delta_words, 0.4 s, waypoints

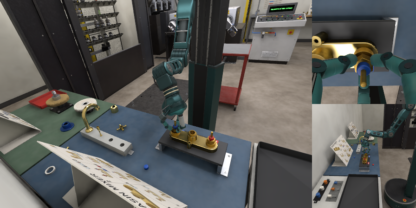R 37 449 501, 0 100 0, -48 0 88, 24, tips 0 -21 152, 17 10 152, -17 10 151. Base. Camera 568, -6 54 84, 99 10 0

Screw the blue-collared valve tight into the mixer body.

R right 0 tipnear 1 cw 34 close 14t500509496i488493494m511494495 B500500500
